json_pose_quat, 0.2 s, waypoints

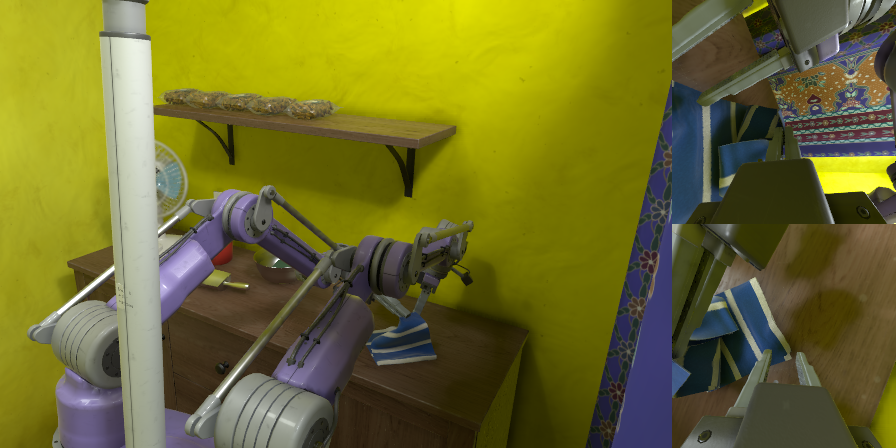R 673 -73 834, -16 25 -95, 95 28 -9, 35. L 571 -89 897, -26 -93 -27, -22 -22 95, 3. Camera -427 -512 1508, 80 50 -34, 53 -85 2
{"right": {"position": [0.673, -0.073, 0.834], "rotation": [0.144, -0.596, -0.788, -0.052], "gripper": 0.035}, "left": {"position": [0.571, -0.089, 0.897], "rotation": [0.602, 0.780, -0.168, -0.039], "gripper": 0.003}}

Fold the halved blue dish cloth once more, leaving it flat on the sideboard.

{"right": {"position": [0.677, -0.072, 0.839], "rotation": [0.127, -0.606, -0.782, -0.075], "gripper": 0.043}, "left": {"position": [0.571, -0.089, 0.896], "gripper": 0.004}}
